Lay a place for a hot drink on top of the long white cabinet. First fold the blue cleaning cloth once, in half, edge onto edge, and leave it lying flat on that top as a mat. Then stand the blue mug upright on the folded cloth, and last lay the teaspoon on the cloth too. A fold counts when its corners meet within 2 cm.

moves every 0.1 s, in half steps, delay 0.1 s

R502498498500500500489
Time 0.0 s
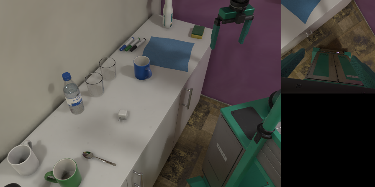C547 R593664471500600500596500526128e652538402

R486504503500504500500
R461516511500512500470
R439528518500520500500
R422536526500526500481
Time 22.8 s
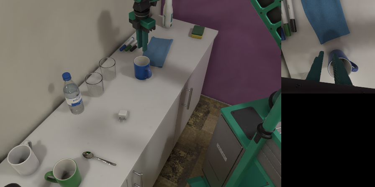C547 R499683491500600500571500429039e584572449

R501496461500454502531
R501498459500454500500
R502504463500454500518
R499506461500454500500
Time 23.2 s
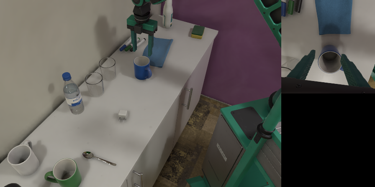C547 R499683482500600500593500462089e585568442

R501508461500456500515
R500510463500458500500
R501508469500464500500
R502504483500480500500
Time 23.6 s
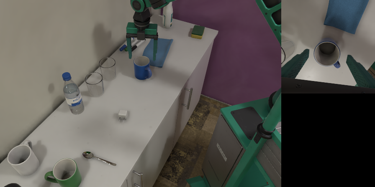C547 R499685476500600500600500490104e585566439

R501500494
hold
hold
R500518498
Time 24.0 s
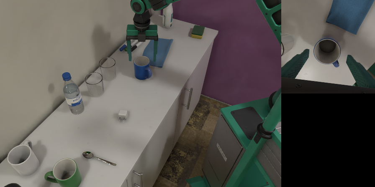C547 R499685474500600500600500495104e585566438

R500540498
R500554500e468536522
R500552500
R500544498
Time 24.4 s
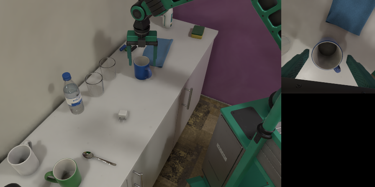C547 R499696475500600500600500495104e581570439

R500534498
R500518498
hold
hold
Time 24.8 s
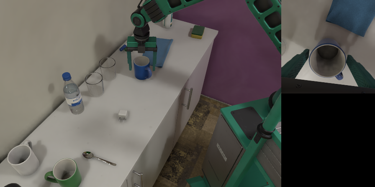C547 R499701475500600500600500495104e579572440

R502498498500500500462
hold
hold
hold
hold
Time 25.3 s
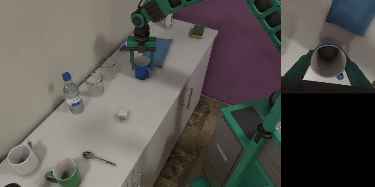C547 R499700475500600500600500495079e579572440

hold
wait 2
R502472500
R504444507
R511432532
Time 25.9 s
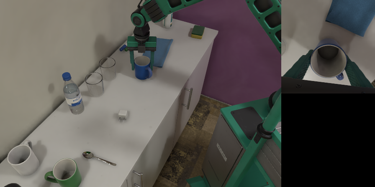C547 R499699475500600500600500495080e580571440

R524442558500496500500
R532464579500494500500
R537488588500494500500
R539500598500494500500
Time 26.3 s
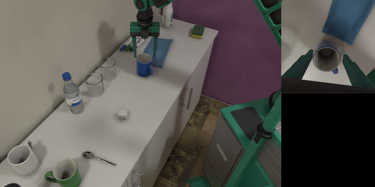C547 R504687489500600500600500498082e586568444

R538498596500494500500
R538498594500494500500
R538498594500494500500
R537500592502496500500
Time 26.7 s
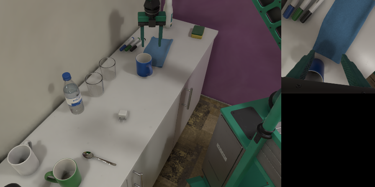C547 R512687508500600499600500503066e588570451

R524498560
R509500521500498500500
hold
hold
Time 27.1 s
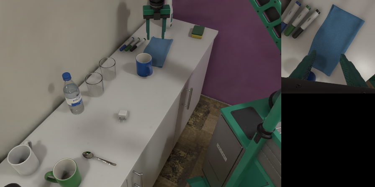C547 R517687521500600499600500505066e589574457

R501496494500500500506
R494488475
R484478450500500500515
R473472426
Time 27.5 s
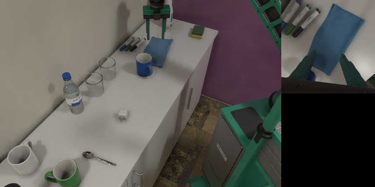C547 R516687519500600499600500505066e589573456

R470476413502500500514
R466484403
R465496401500500500508
R467506403
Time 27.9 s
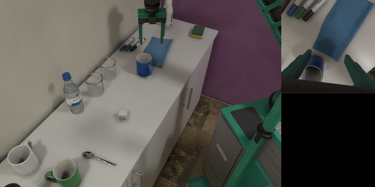C547 R510682501500600500600500505092e589567447

R469512411500500500504
R475512428
R483508451
R492502473
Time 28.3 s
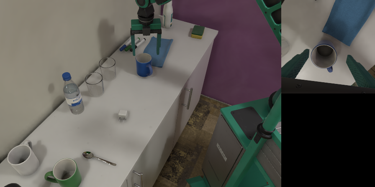C547 R503685482500600500600500505104e586566439

R498500490
hold
hold
R502518500
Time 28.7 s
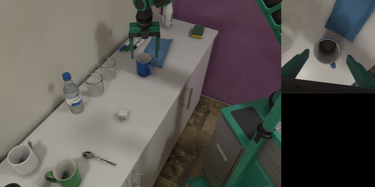C547 R502685480500600500600500505104e586566439

R500540500
R500554500
R498552498
R500544500
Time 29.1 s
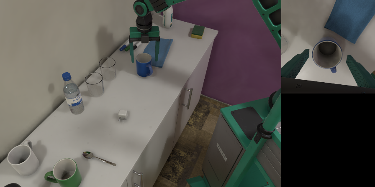C547 R502694480500600500600500505104e582570442

R500534500
R500516498
hold
R502498498
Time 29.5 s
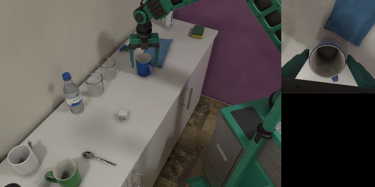C547 R501701480500600500600500505104e581572443

R502498498500500500462
hold
hold
hold
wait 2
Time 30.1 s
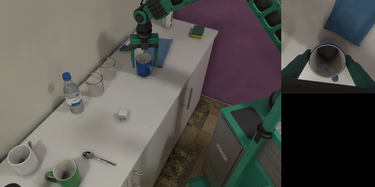C547 R501700480500600500600500505080e581572443

hold
hold
R502474500
R503450505
R510434526502498500500
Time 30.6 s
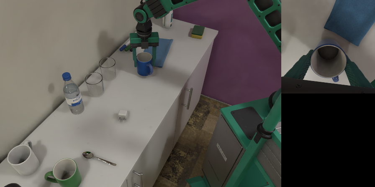C547 R502696481500600500600500505078e582570442

R521440548500494500500
R528460569500492500500
R534482585500490500500
R535494589500490500500
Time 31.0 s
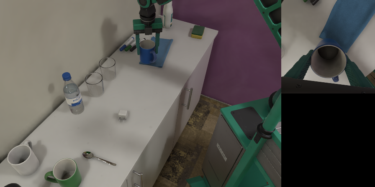C547 R507688495500600500599500511078e586568446

R537494588500490500500
R535494589502490500500
R535498590502490500500
R535498589500490500500
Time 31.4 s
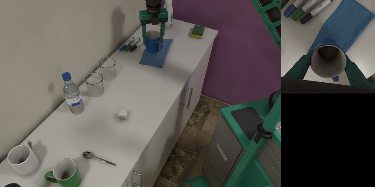C547 R515687515500600500598500519078e588572454

R536502586500490500500
R533510581502492502500
R529516571502492502500
R523518554500492500500
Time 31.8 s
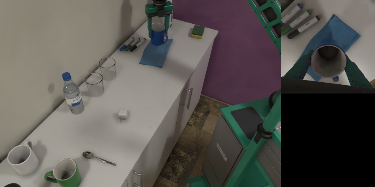C547 R521689532500600500597500525078e589576461

R516516535
R508506517502498500500
hold
hold
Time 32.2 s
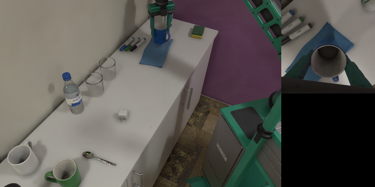C547 R524693539500600500596500528078e589580466

hold
R499510496
R499524496
R502528498
